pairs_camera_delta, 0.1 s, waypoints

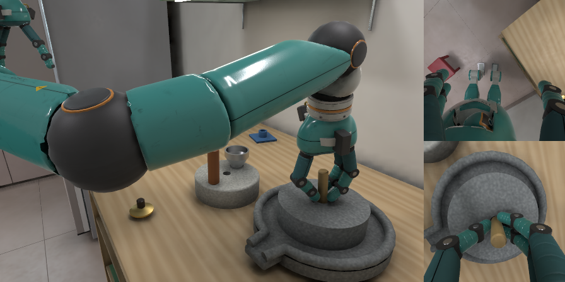R 184 85 493, 12 86 50, 96 -22 15, 7, tips 0 -12 145, 12 12 146, -12 12 146. L -482 -200 746, 2 93 38, 99 4 -15, 126, tips 0 75 145, 12 -74 147, -12 -74 147. Base. Camera 357, -2 -93 -38

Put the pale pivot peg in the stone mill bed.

R: position x=+0 y=+0 z=+0 rotation rx=+0.2 ry=-0.2 rz=+0.3 grip=-7 thumb thumb_x=+0 thumb_y=+5 thumb_z=-2 index index_x=+0 index_y=-5 index_z=-1 middle middle_x=+0 middle_y=-3 middle_z=-1 | L: position x=+0 y=+0 z=+0 | base forward=+0 left=+0 turn_left=+0.0
